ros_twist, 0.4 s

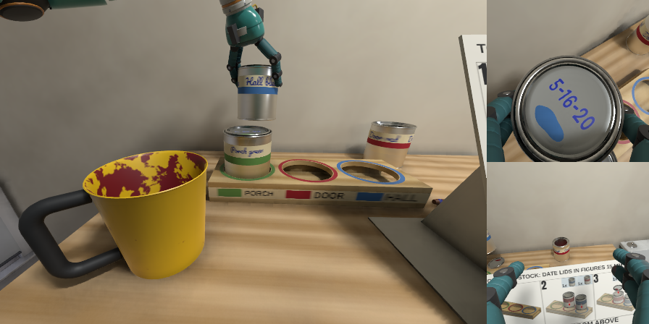R 499 -276 362, 88 33 -34, 35 -94 1, 112, tips 0 -65 145, 12 64 146, -12 64 147. L 649 246 235, 50 -10 -86, -19 -98 0, 94, tips 0 56 146, 12 -54 147, -12 -55 147. Base. Head 28 22. Camera 190 44 214, 82 44 -38, 47 -88 0

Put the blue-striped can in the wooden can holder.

right_twist: {linear: {x: 0.000, y: 0.000, z: 0.000}, angular: {x: 0.00, y: 0.00, z: 0.00}}
right_gripper: {position: 0.112}
right_thumb: {thumb_x: 0.000, thumb_y: 0.000, thumb_z: 0.000}
right_index: {index_x: 0.000, index_y: 0.000, index_z: 0.000}
right_middle: {middle_x: 0.000, middle_y: 0.000, middle_z: 0.000}
left_twist: {linear: {x: 0.025, y: -0.216, z: 0.016}, angular: {x: -0.03, y: -0.01, z: -0.32}}
left_gripper: {position: 0.079}
left_thumb: {thumb_x: 0.000, thumb_y: 0.000, thumb_z: 0.000}
left_index: {index_x: 0.000, index_y: 0.000, index_z: 0.000}
left_middle: {middle_x: 0.000, middle_y: 0.000, middle_z: 0.000}
cmd_vel: {linear: {x: 0.000, y: 0.000}, angular: {z: 0.000}}
head: {pan: 0.00, tilt: 0.00}
